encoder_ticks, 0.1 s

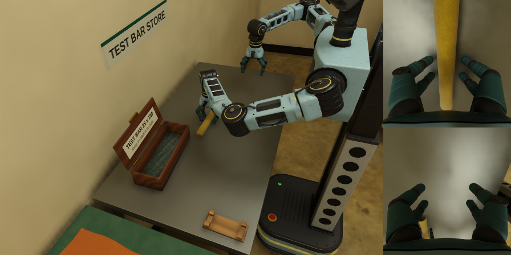R joints 104 69 -106 126 -87 85 55, 389 -251 122, 0 0 -100, -100 0 0, 79, tips 19 -48 131, 19 48 131, -19 48 131, -19 -48 131. L joints 65 18 -74 77 -114 92 53, 516 61 16, 0 0 -100, 100 -3 0, 50, tips 19 33 131, 19 -33 131, -19 -33 131, -19 33 131. Torso joints 656. Base. Camera 143 1012 849, 34 -68 -66, -92 -39 -7
3236,2837,845,3476,1055,3019,2677,79,19,-48,131,19,48,131,-19,48,131,-19,-48,131,2793,2258,1204,2926,747,3090,2652,50,19,33,131,19,-33,131,-19,-33,131,-19,33,131,656,0,0,2048

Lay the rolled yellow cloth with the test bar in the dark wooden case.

3236,2837,845,3476,1055,3018,2677,79,19,-48,131,19,48,131,-19,48,132,-19,-48,131,2792,2259,1204,2927,746,3089,2652,47,19,31,131,19,-30,131,-19,-30,131,-19,30,131,656,0,0,2048
